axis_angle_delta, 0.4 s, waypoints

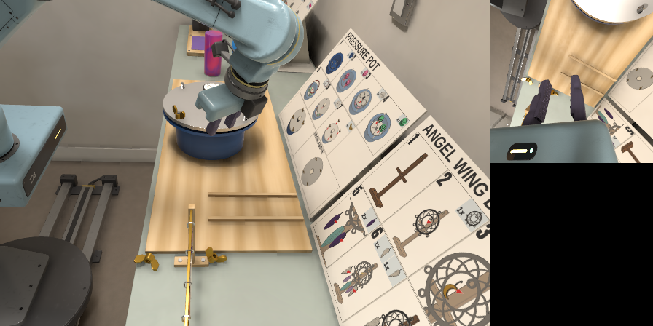R 610 -161 199, -23 28 -93, 78 63 0, 32. Base. Camera 565 -737 549, 11 79 -60, 99 -8 8

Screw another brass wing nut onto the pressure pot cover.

position: -0.9 -4.6 -0.1; rotation: 0.12 0.14 0.98 21.0
base: 0.0 0.0 0.0
